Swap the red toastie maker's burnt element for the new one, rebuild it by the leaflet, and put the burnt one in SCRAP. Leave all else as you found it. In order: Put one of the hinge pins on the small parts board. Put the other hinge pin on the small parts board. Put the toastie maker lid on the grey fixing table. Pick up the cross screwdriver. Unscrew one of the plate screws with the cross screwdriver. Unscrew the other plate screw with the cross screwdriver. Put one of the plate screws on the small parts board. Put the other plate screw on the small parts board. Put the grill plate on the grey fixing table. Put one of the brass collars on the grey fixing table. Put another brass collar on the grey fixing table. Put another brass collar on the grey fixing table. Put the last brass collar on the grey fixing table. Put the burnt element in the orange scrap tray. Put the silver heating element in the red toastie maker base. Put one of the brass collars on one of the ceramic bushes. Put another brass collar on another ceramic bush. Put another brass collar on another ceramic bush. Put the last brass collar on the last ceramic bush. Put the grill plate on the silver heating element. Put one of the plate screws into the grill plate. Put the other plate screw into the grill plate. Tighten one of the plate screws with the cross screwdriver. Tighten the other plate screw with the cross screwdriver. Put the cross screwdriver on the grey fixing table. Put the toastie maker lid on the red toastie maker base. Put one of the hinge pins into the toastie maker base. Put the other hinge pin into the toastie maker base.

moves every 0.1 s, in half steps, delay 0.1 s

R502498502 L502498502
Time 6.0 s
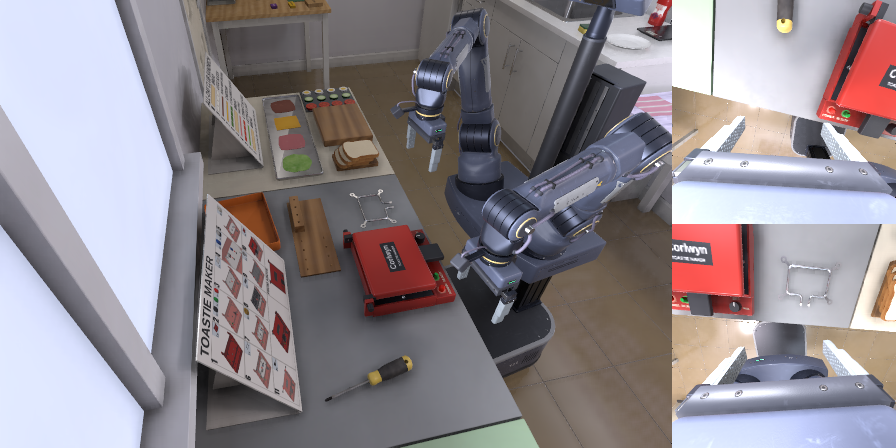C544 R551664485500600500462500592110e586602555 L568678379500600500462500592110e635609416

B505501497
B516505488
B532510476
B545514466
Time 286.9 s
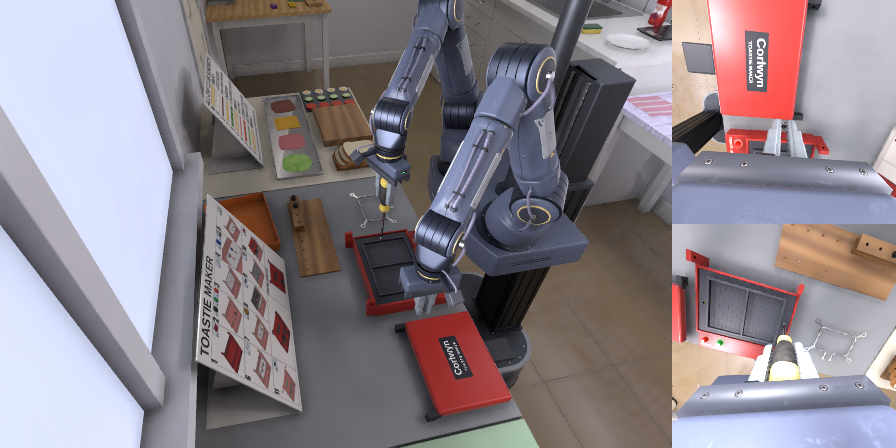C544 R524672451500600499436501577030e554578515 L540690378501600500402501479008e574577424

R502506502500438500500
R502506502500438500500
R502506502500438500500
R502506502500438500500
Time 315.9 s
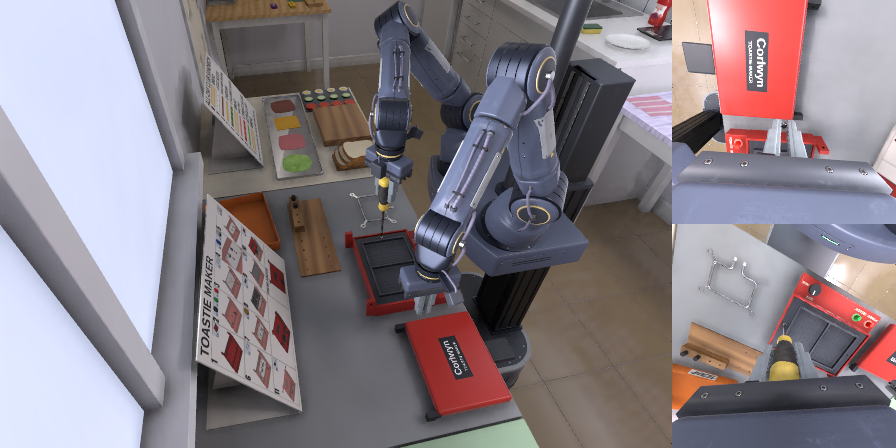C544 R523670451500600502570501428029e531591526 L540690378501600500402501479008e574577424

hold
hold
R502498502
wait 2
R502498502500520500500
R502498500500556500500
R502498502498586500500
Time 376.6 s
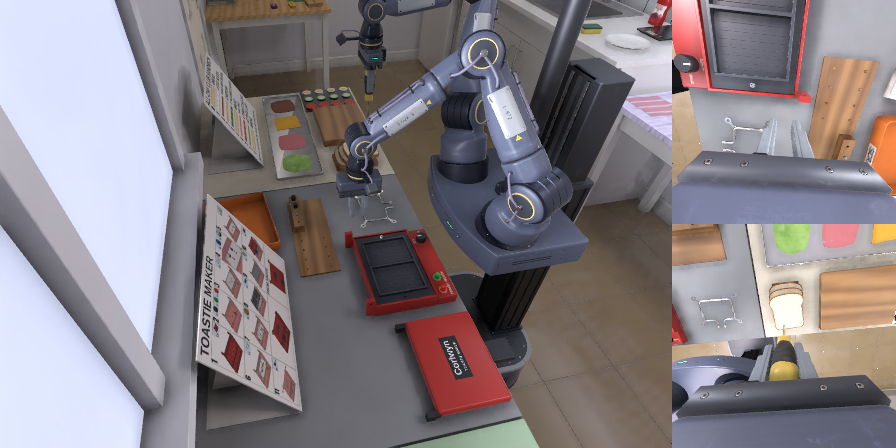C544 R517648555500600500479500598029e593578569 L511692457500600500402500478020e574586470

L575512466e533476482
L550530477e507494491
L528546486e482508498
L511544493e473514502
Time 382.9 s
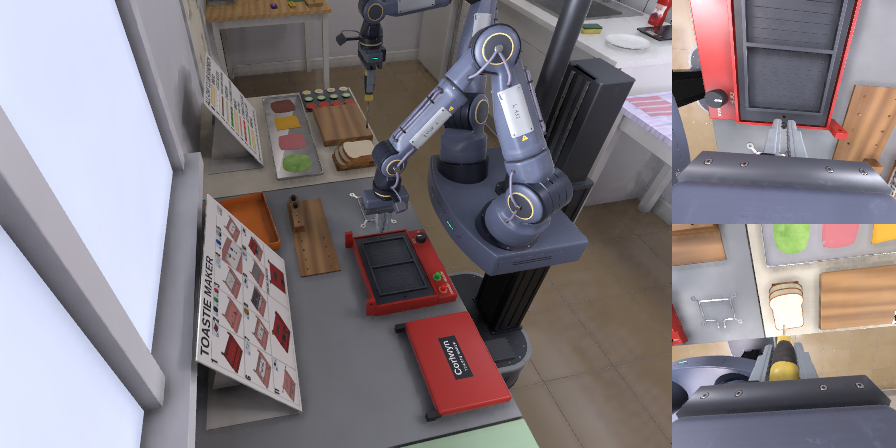C544 R517648555500600500479500598029e593578569 L523697451500600500402500479008e577583466

L469460506
L448476513
L433492519
L428498522
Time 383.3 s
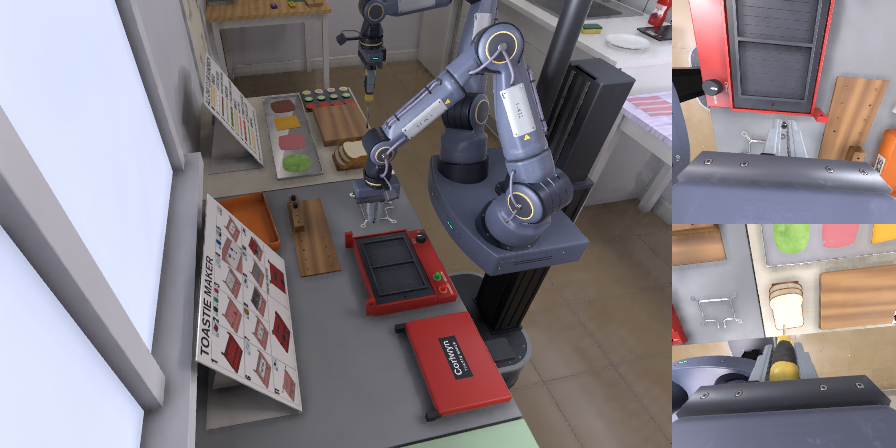C544 R517648555500600500479500598029e593578569 L514692453500600500402500479008e574585468

L430500523502500500500
L430502525e453538516
L428502522
L428504522
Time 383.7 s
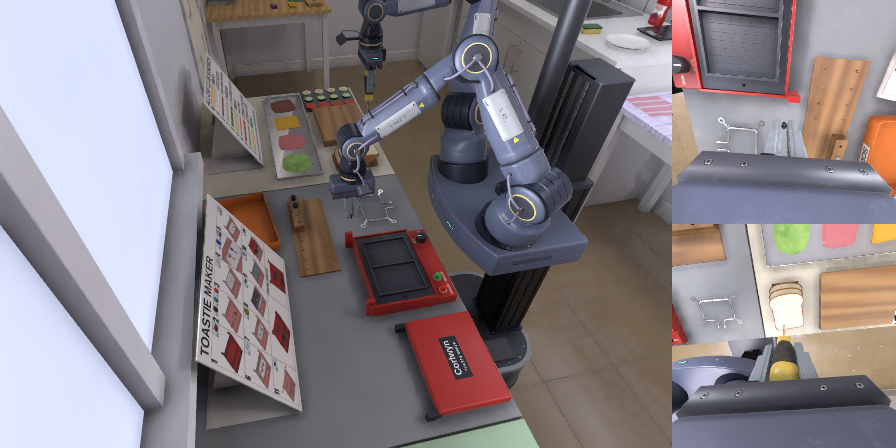C544 R517648555500600500479500598029e593578569 L499692458501600500402501479008e564593471

L427504520
R503498496 L427504520
L427502520
L428502522
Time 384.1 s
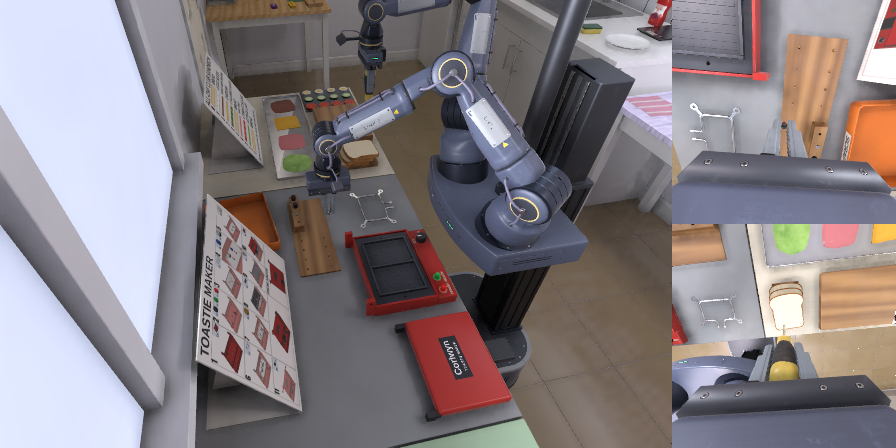C544 R517648555500600500479500598029e593578569 L484693463501600500402501479008e554602471

L426502524
L430502523
L435514519
L445528517
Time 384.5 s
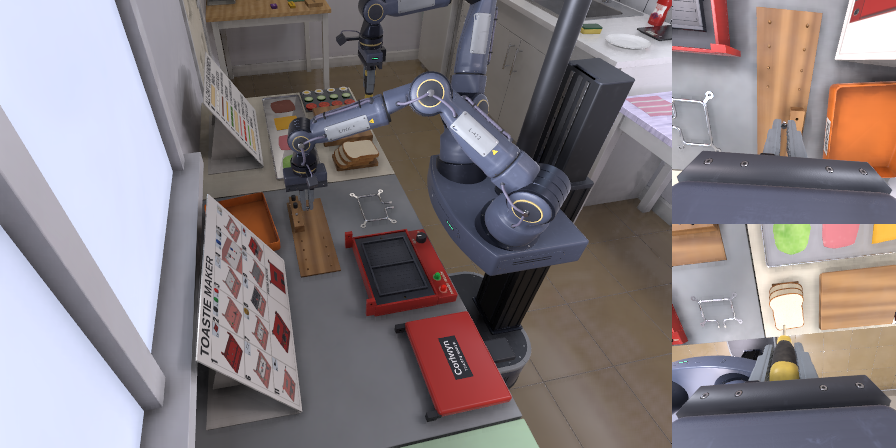C544 R517648555500600500479500598029e593578569 L469695468501600500402501479008e544613468

L466544511
L487548506
L500540500
L504526499
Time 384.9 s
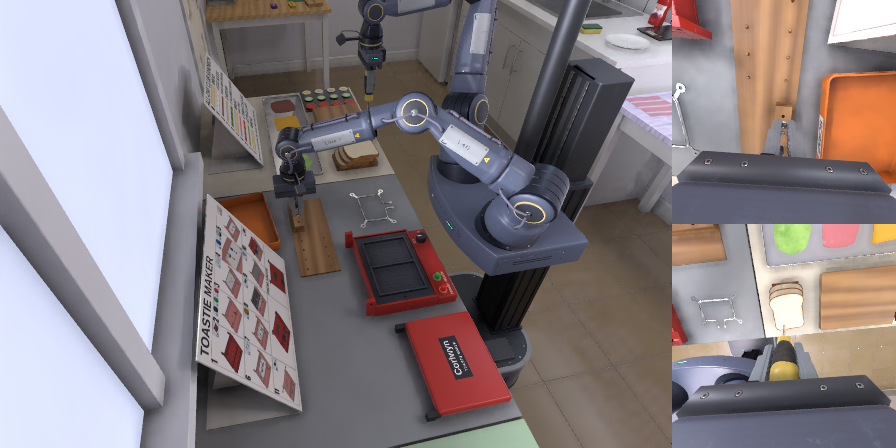C544 R517648555500600500479500598029e593578570 L464704469501600500402501479008e539622468

L502512498
hold
hold
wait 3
L504502499
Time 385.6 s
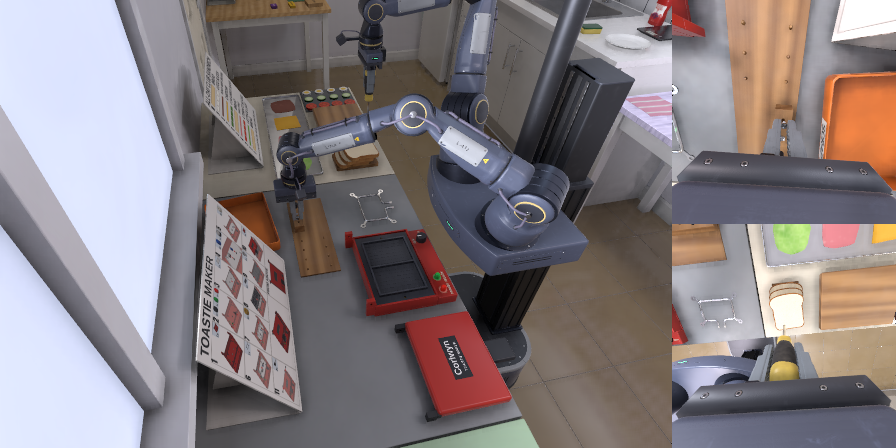C544 R517648555500600500479500598029e593578569 L464706469500600500402500479008e539622468

L504504501
L504506501
L502506500
L502508498
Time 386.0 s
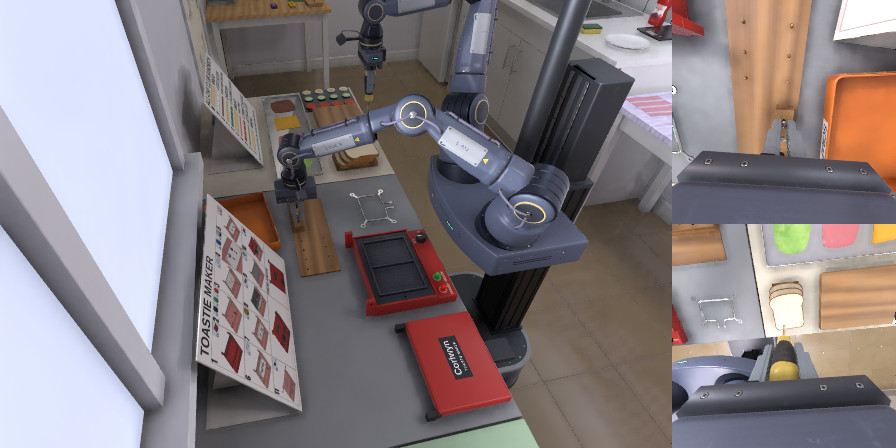C544 R517648555500600500479500598029e593578569 L464707470500600500402501479008e539623468

L502508498
L504506499
L504506499
hold
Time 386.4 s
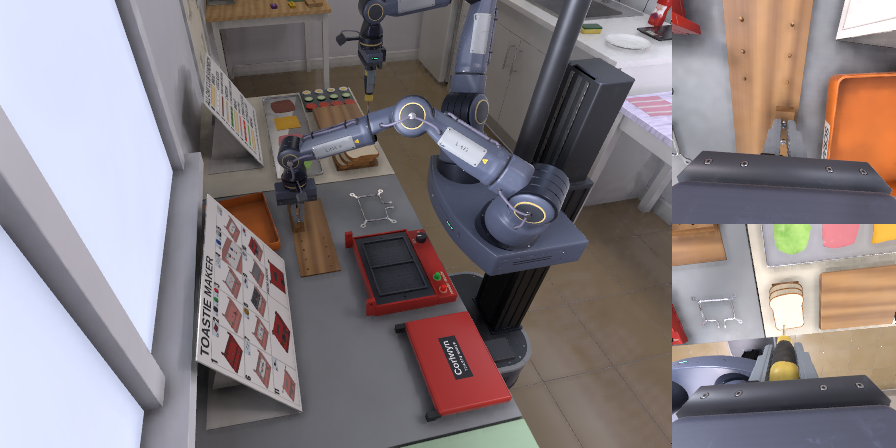C544 R517648555500600500479500598029e593578569 L464709470500600500402500479008e539623468

L502502498
hold
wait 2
L502498498498498500514
L502498498498498500512
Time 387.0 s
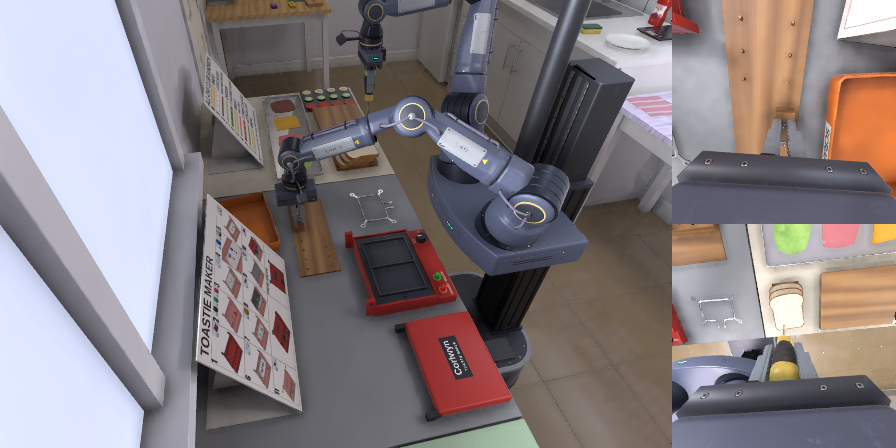C544 R517648555500600500479500598029e593578569 L464709470500600500402500479008e538624468

L502498498500500500500
L502498498
hold
hold
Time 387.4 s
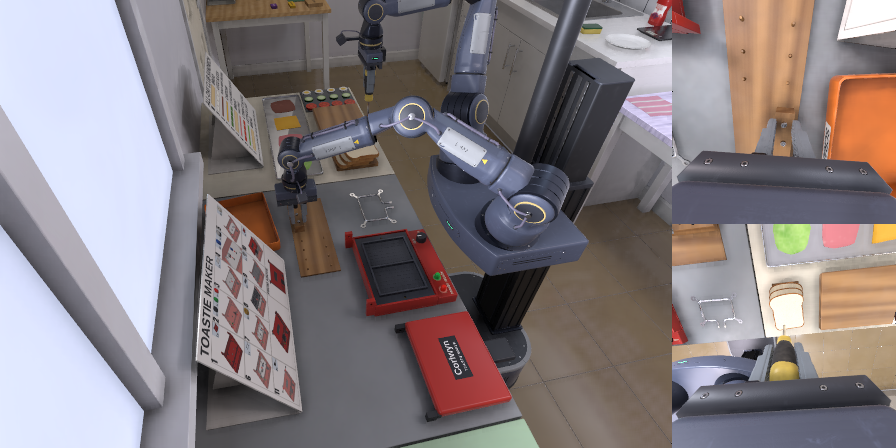C544 R517648555500600500479500598029e593578569 L464709470501600500402501478020e538624468

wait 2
L502490498
L504478499
L504458499e509484505
L504446499
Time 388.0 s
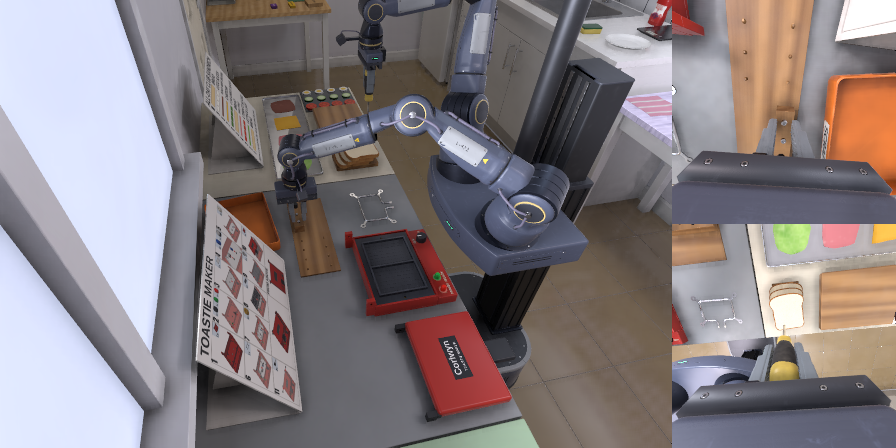C544 R517648555500600500479500598029e593578569 L465705470501600500402501478020e539622469

L511438493500506500500
L520442485500512500500
L531458478500520500500
L538478473500528500500
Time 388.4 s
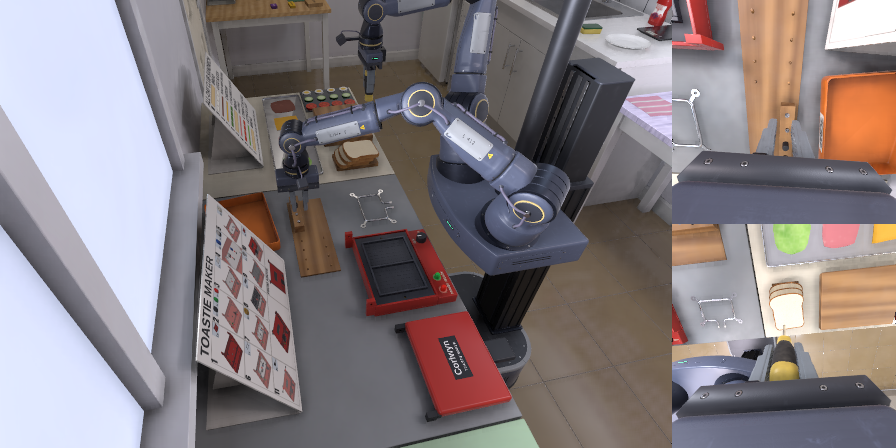C544 R517648555500600500479500598029e593578569 L468694467500600500401500486020e544614468

L545494470500532500500
L547498468500532500500
L549498466500532500500
L549498466500534500500
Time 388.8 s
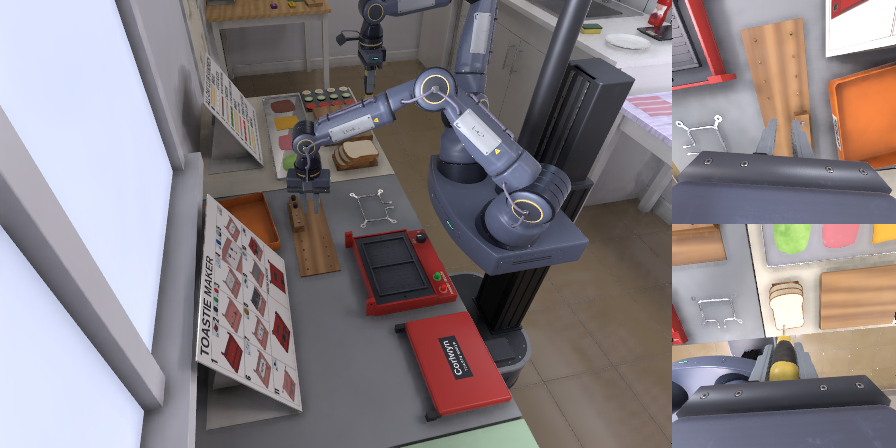C544 R517648555500600500479500598029e593578569 L477694461500600500400500509020e549604467

L549498468500532500500
L549498468500532500500
L549498466500534500500
L549498466500534500500
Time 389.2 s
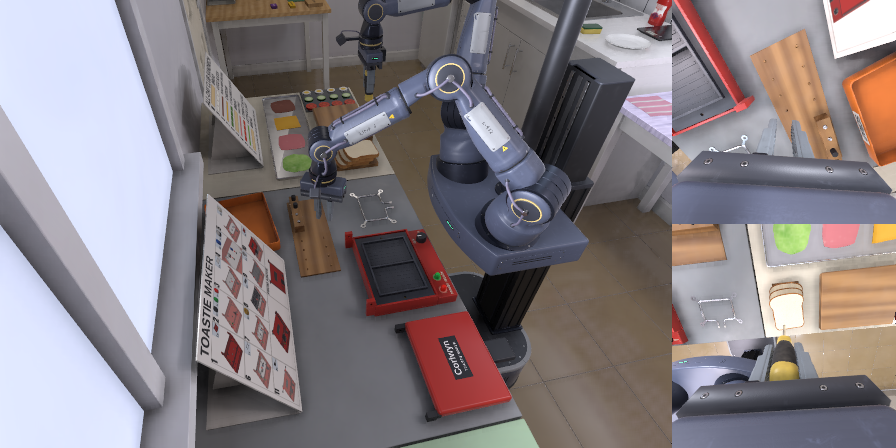C544 R517648555500600500479500598029e593578569 L487693455500600500405500532020e555596462

L549498466500532500500
L549496466498532500500
L549498466498532500500
L551498467500532500500e526474475
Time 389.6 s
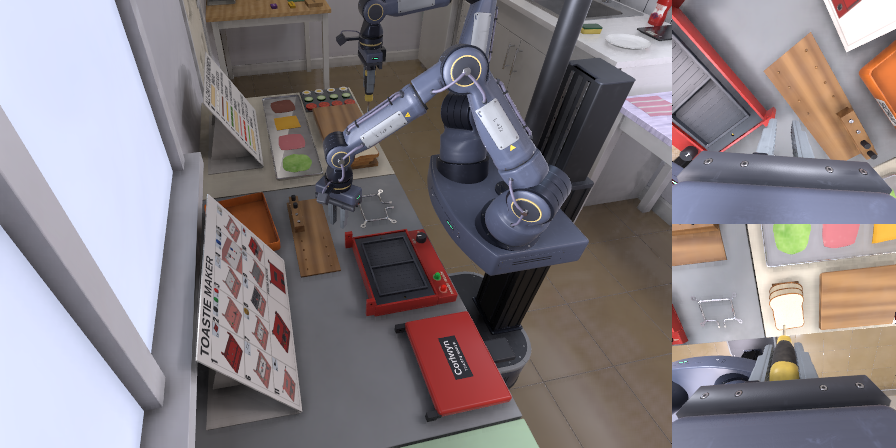C544 R517648555500600500479500598029e593578569 L496693448500600499415500553020e560589457

L553498465500532500500
L551496467500532500500
L549498466500532500500
L549500466500532498500
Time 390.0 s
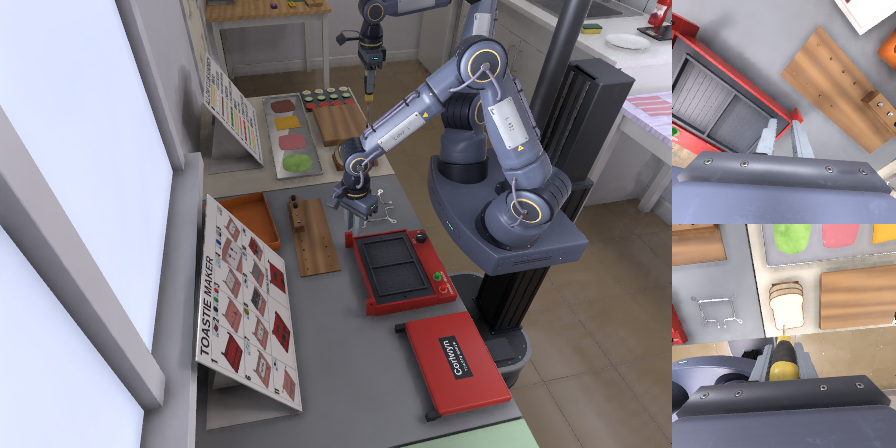C544 R517648555500600500479500598029e593578569 L506693442499600500430499571020e566583450

L547500466500532498500
L547498466500532500500
L547498466500532500500
L549498466498532500500
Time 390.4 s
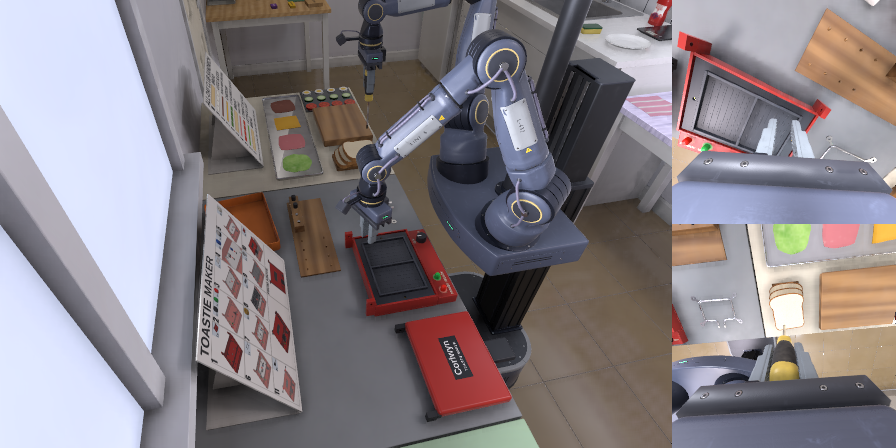C544 R517648555500600500479500598029e593578569 L516693435500600500448500586020e571579443

L547498468498532500500
L547498468500532500500
L545502470500532500500
L538508475500530500500
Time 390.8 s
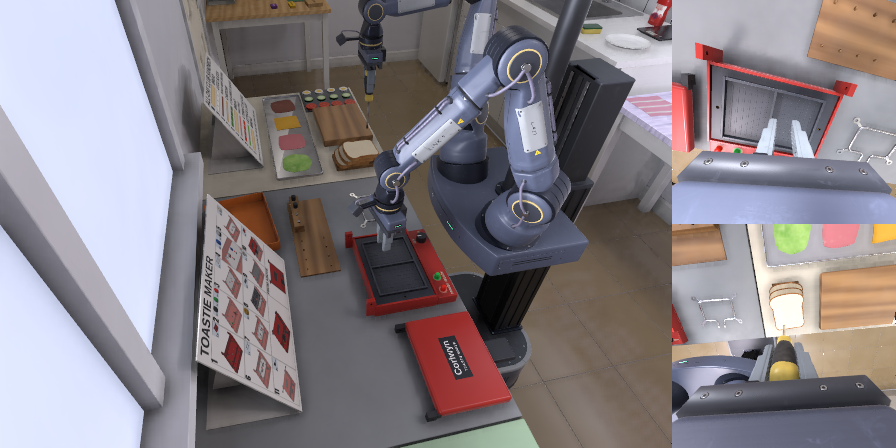C544 R517648555500600500479500598029e593578569 L525693429499600500469500595020e577576435

L529524482500520500500
L518538486500510500500
L509538493
L504526499
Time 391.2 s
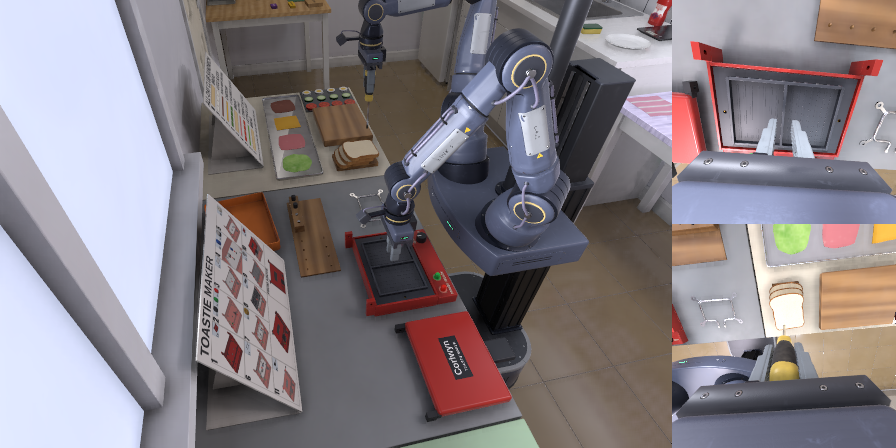C544 R517648555500600500479500598029e593578569 L529700426500600500479500598020e574577432

L504512501
hold
hold
hold
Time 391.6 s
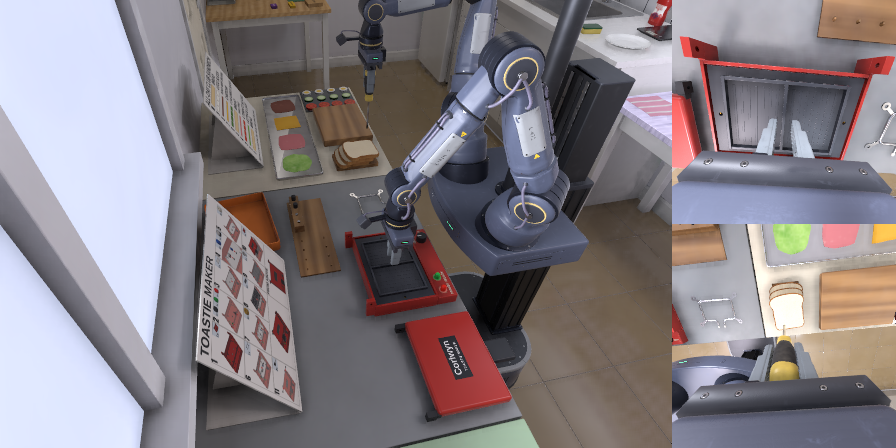C544 R517648555500600500479500598029e593578569 L529701426500600500479500598020e573578433

hold
hold
L500500500
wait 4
L502502498
L502504498
L504506499
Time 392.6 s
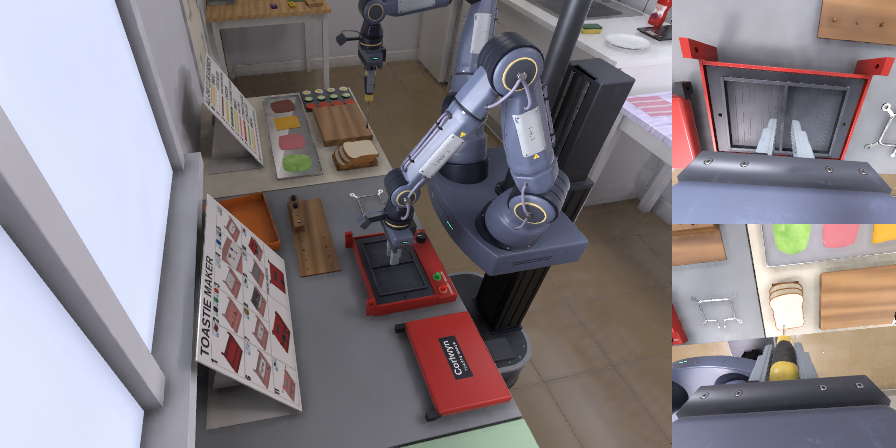C544 R517648555500600500479500598029e593578569 L529702426500600500478500598020e572578433

L504508499
L504510499
L504512501
L502512500
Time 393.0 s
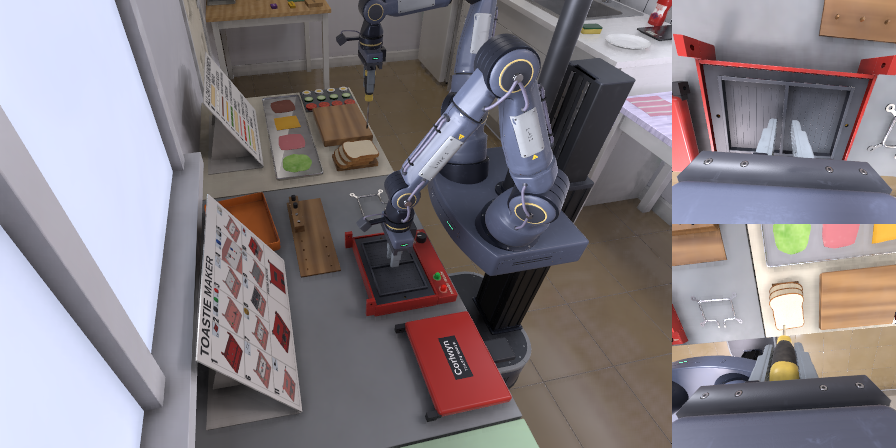C544 R517648555500600500479500598029e593578569 L529704426500600500478500598020e570579433

L502512500500498500500
L504510499
L506508499
L504506501
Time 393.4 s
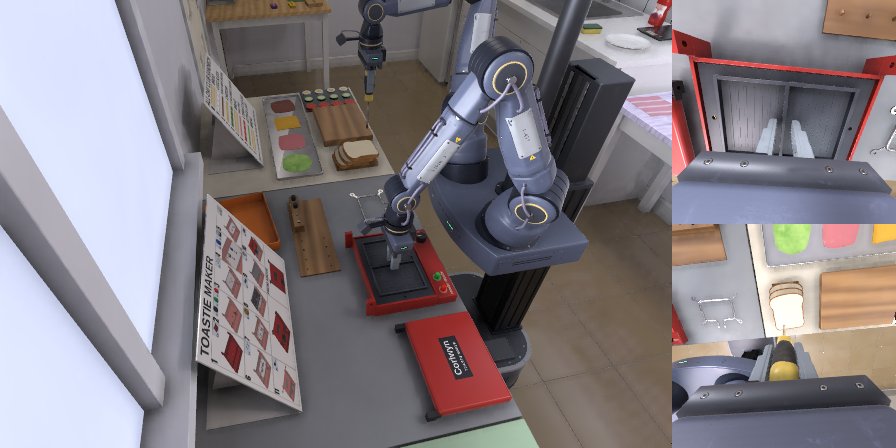C544 R517648555500600500479500598029e593578569 L530706426500600500478500597020e568580433

L502504500
hold
L502500498
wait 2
L502500500500500500480
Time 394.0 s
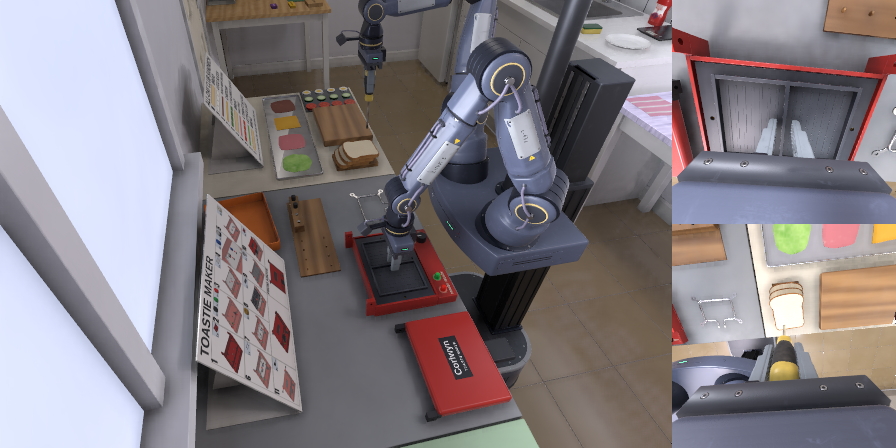C544 R517648555500600500479500598029e593578569 L530707426500600500478500597020e568580433

hold
hold
L502498498
hold
hold
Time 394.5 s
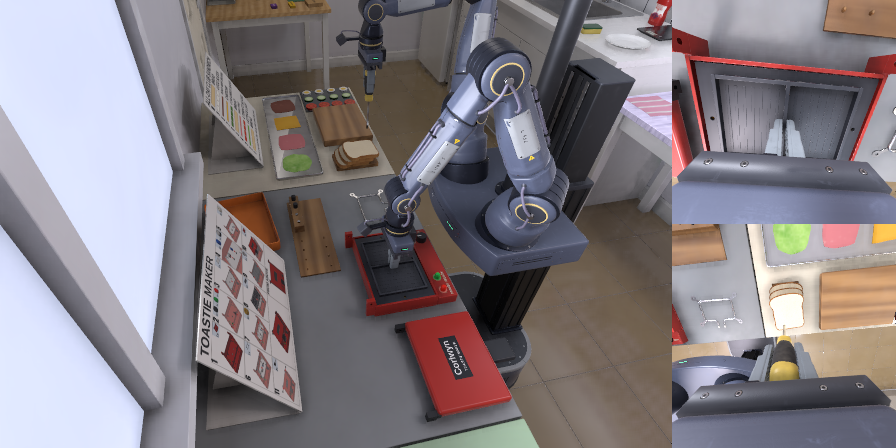C544 R517648555500600500479500598029e593578569 L530707426500600500478500597005e568580433

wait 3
L502496498
L502494498
L502492500
L502488500
L502486498
L502484498
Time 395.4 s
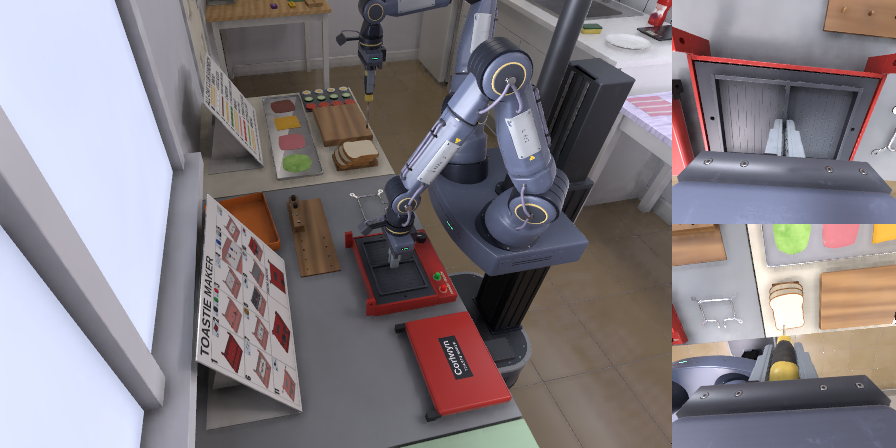C544 R517648555500600500479500598029e593578569 L530706426500600500478500597005e569579433

L502482498
L502482498
L502482498
L502484500
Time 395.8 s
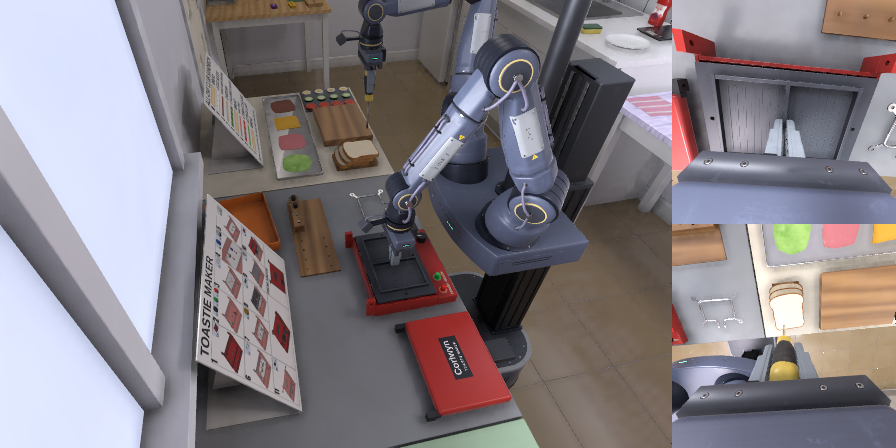C544 R517648555500600500479500598029e593578569 L530703426500600500478500597005e572578432

L502484500
L502484500
L500484500
L502484500
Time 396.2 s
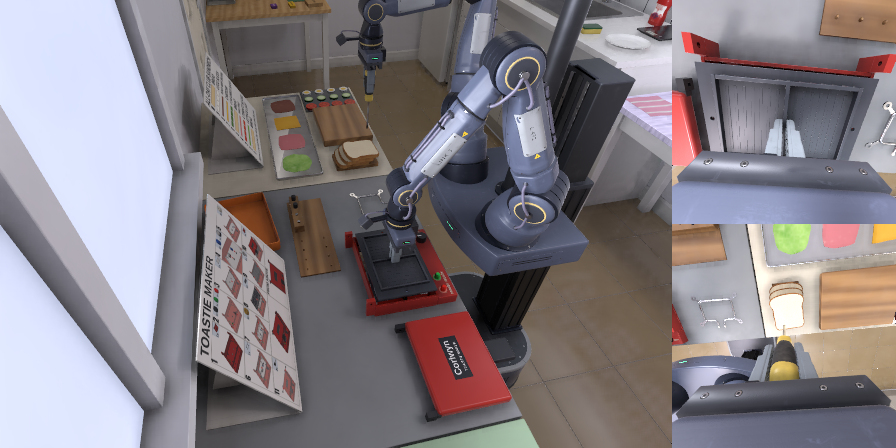C544 R517648555500600500479500598029e593578569 L530700426500600500478500597005e574577432

L502484500
L502486500
L500488498
L500488498
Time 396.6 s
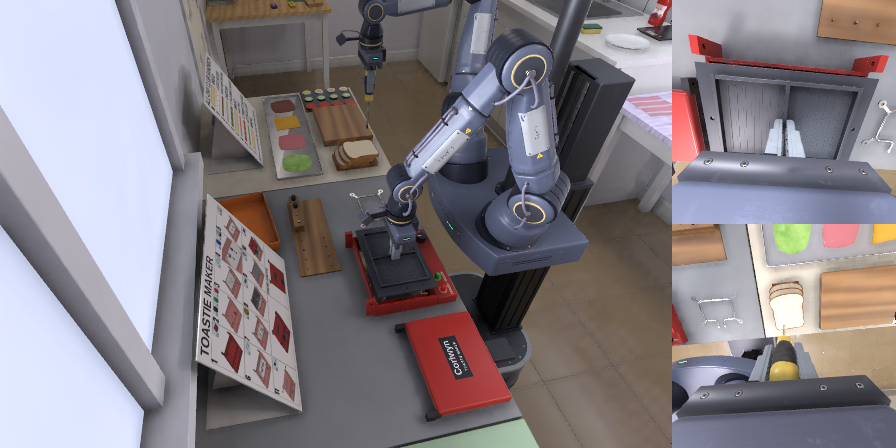C544 R517648555500600500479500598029e593578569 L530698426500600500478500597005e576576432

L502490498
Le501498508
L502496500
hold
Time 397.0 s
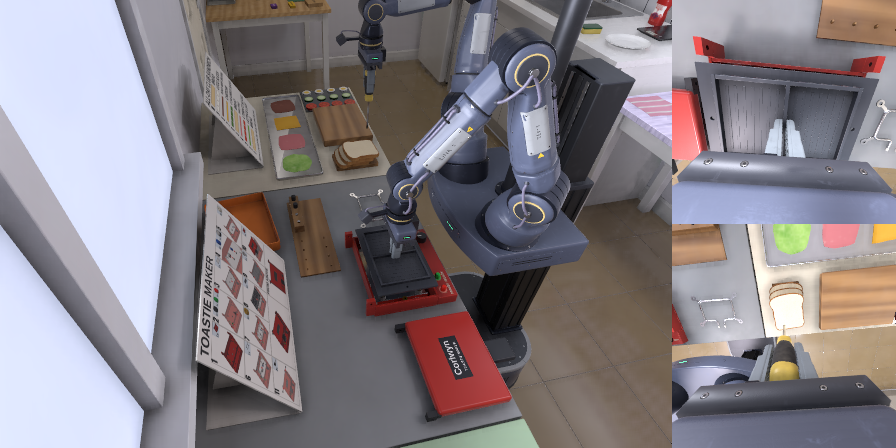C544 R517648555500600500479500598029e593578569 L530697426500600500478500597005e576576433

hold
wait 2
L502490500
L502484498
L501470494
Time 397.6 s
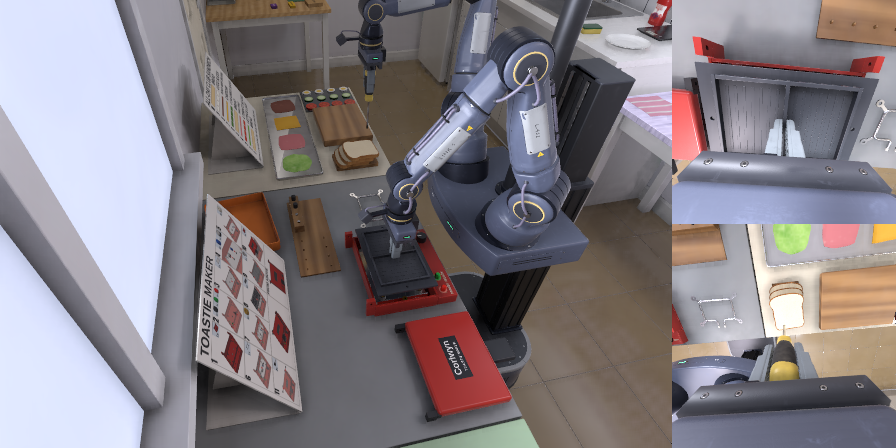C544 R517648555500600500479500598029e593578569 L530696426500600500478500597005e577575433

L498462488500502500500
L492470471
L489486452
L484496441
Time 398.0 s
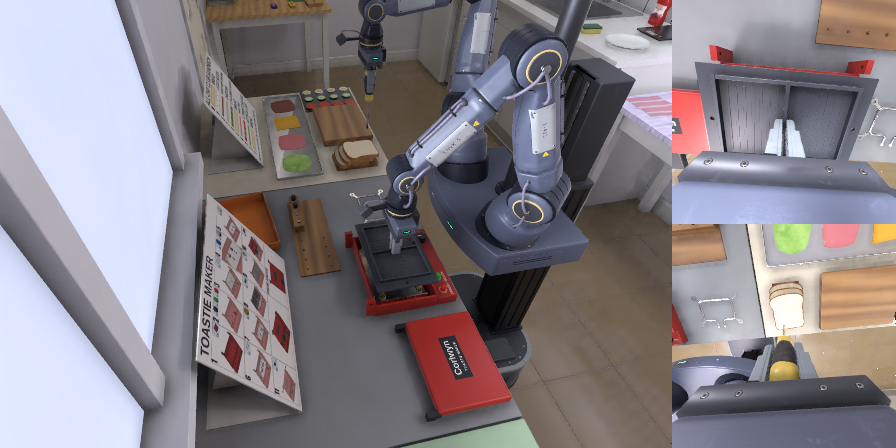C544 R517648555500600500479500598029e593578569 L529691422500600500479500598005e580574430

L484498443
L485498445
L486498443
L486498442
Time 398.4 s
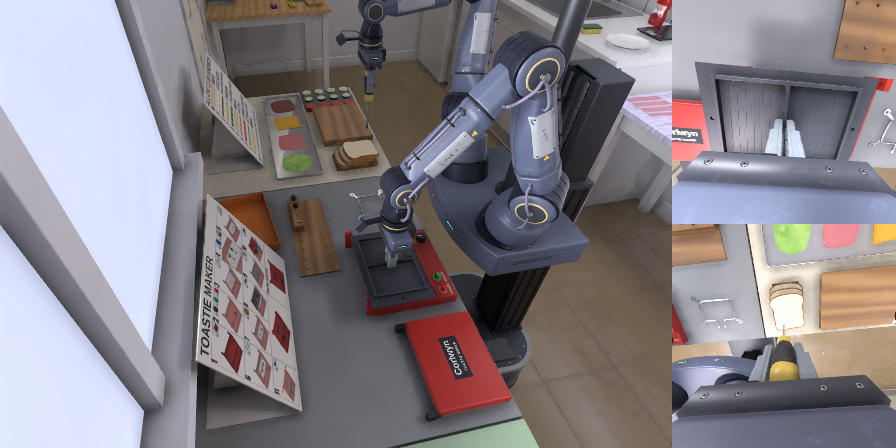C544 R517648555500600500479500598029e593578569 L525691410500600500479500598005e576576425

L486498442
L486496443
L484496443
L484496443
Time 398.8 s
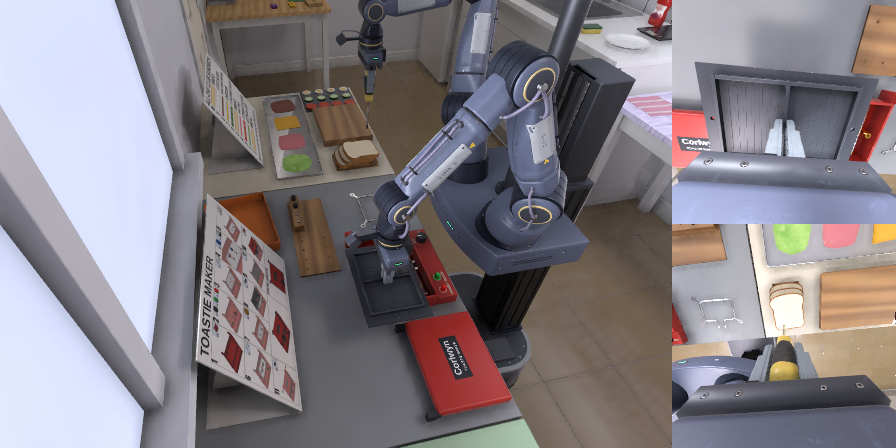C544 R517648555500600500479500598029e593578569 L522691398500600500479500598005e573578420

L484496443
L484496443
L482498443
L484498443
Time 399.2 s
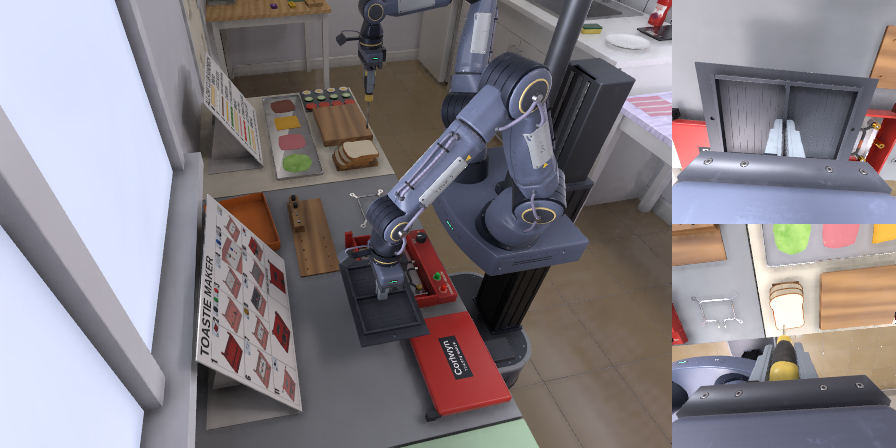C544 R517648555500600500479500598029e593578569 L518691387500600500478500598005e569582415

L484498443498500502500
L486496442
L484496441
L484496441
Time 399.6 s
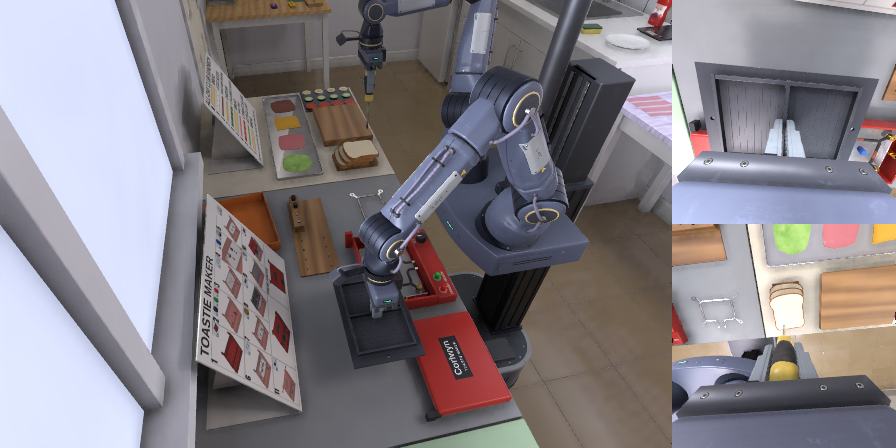C544 R517648555500600500479500598029e593578569 L514692375500600499478501598005e565586410

L483496445
L486498443e475528478
L486500442
L488510444
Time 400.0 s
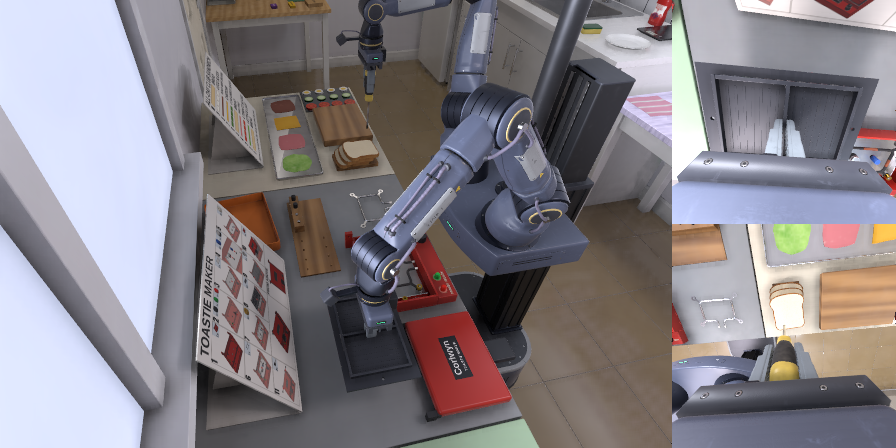C544 R517648555500600500479500598029e593578569 L510692363500600499479501598005e560591405

L487520452
L491534464
L493544477
L497552490
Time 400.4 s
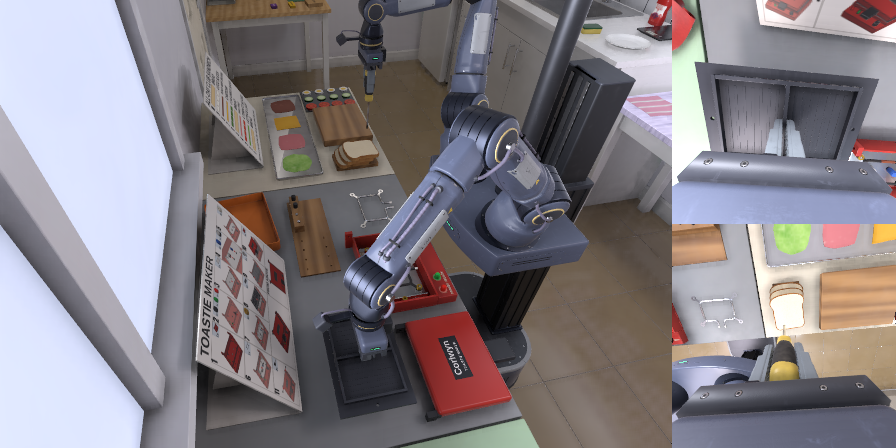C544 R517648555500600500479500598029e593578569 L508698354500600499478501598005e555598400

L500554498
L502550502
L502540502
L502526502
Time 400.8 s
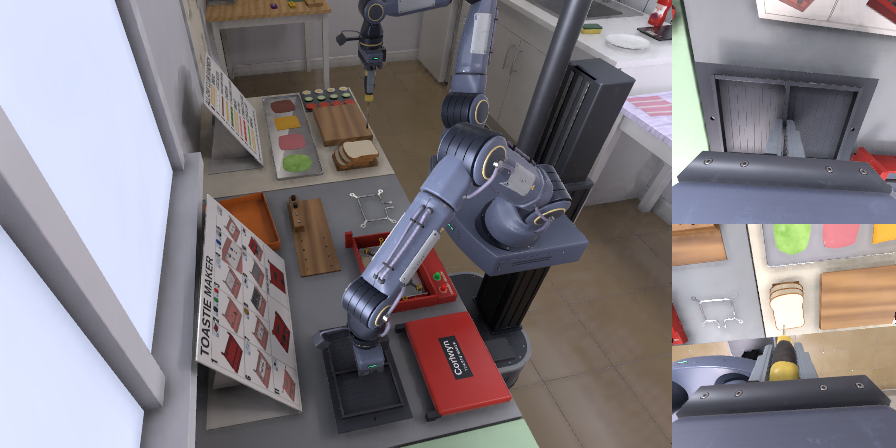C544 R517648555500600500479500598029e593578569 L507709353500600499479501598005e552604397

L502514502
hold
L502498500
hold
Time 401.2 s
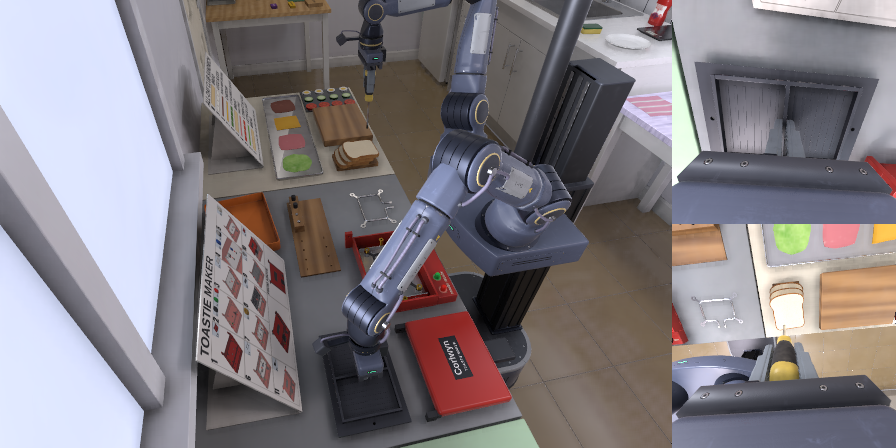C544 R517648555500600500479500598029e593578569 L507713353500600499478501598005e551605397

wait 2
L502496500
L502498500
L502500500
L502502498
L502504498
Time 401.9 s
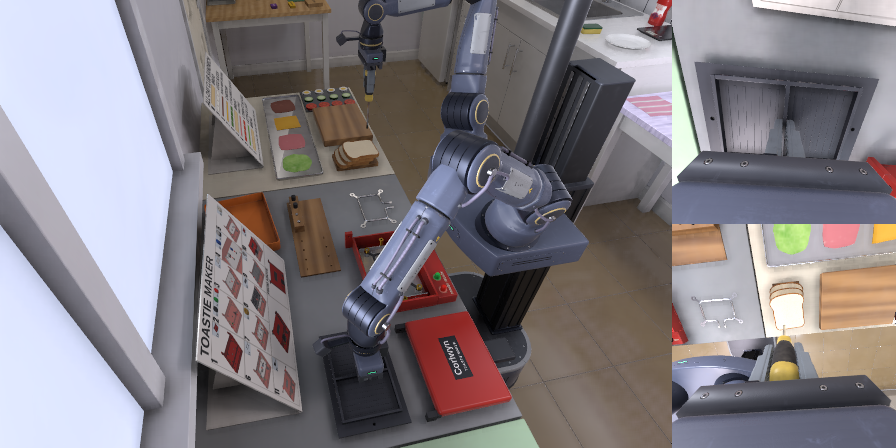C544 R517648555500600500479500598029e593578569 L507714353500600499478501598005e551605396

L502504498502500500500
L504504501
L504504501
L502504500
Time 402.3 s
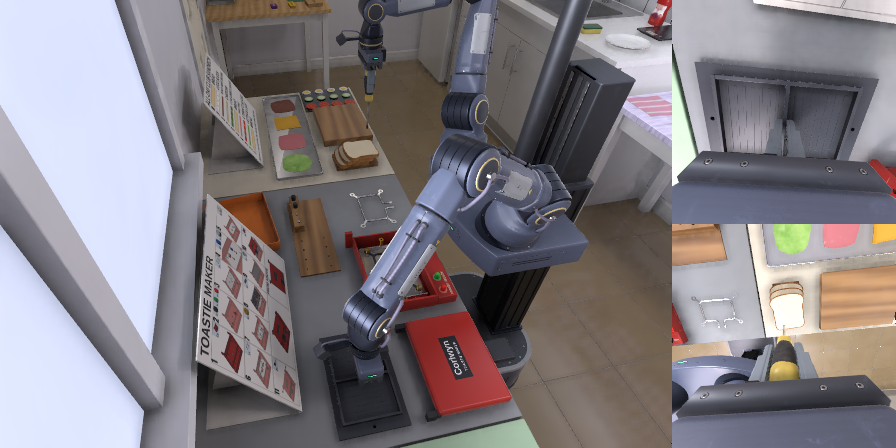C544 R517648555500600500479500598029e593578569 L508715353499600500478500598005e550606395

L502504500
L502504500
L502496500
hold
hold
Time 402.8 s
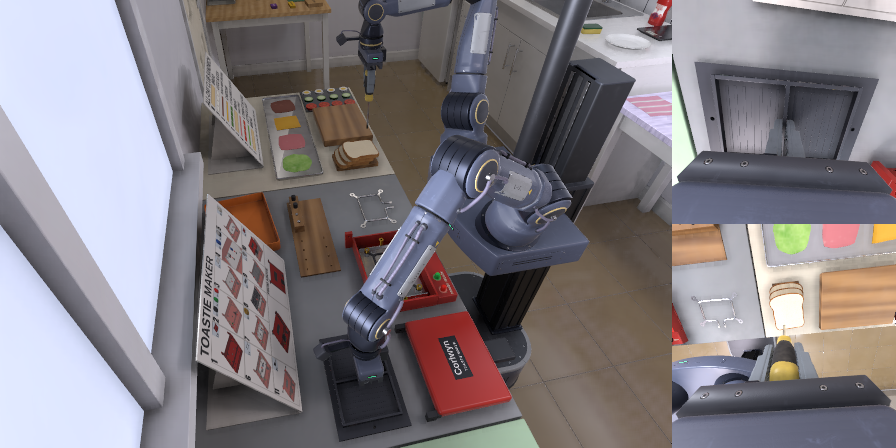C544 R517648555500600500479500598029e593578569 L508716353500600500478500598005e550607395

hold
hold
hold
L502498500500500500519
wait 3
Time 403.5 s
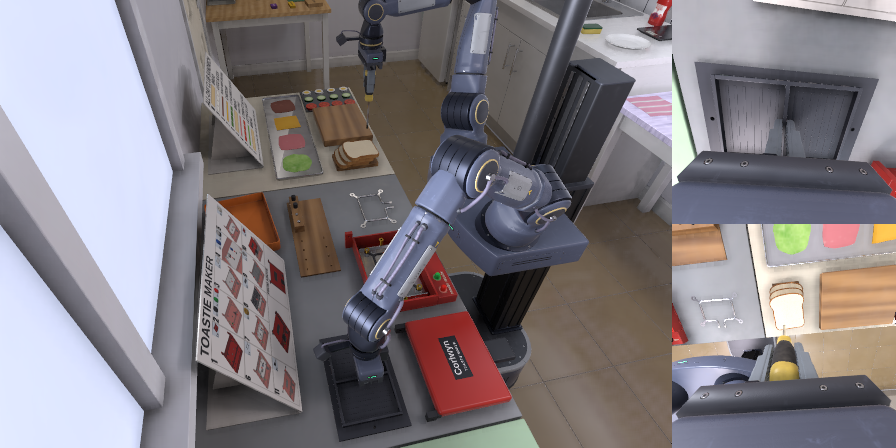C544 R517648555500600500479500598029e593578569 L508716353500600500478500598019e550607395

hold
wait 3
L502490502
L502480502
L502462500
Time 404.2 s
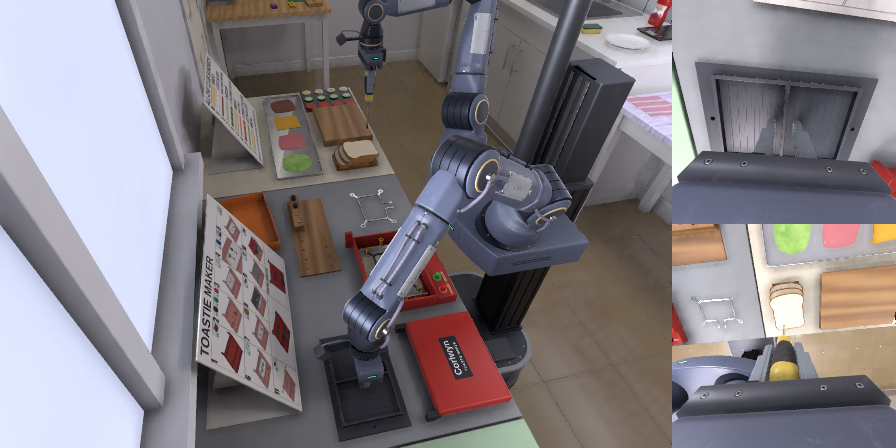C544 R517648555500600500479500598029e593578569 L508715353500600500478500598024e551606396

L502446500
L502430502500498500500
L503424506
L506432517500492500500
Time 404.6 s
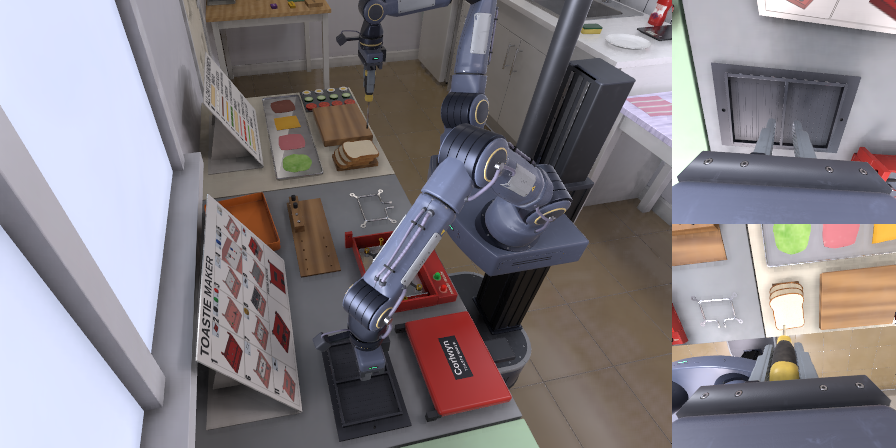C544 R517648555500600500479500598029e593578569 L508703353500600500478500597024e555599398

L511450526500484500500
L510468530500476498500
L508482527500470498500
L508490529500468500500
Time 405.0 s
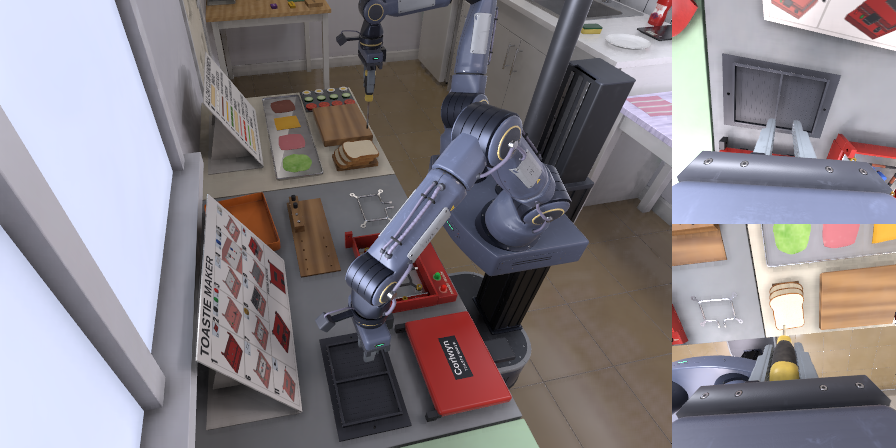C544 R517648555500600500479500598029e593578569 L509694358500600500466500594024e558594403

L509492534500468500500
L511494538500468500500
L511498536500468500500
L513498538500466500500
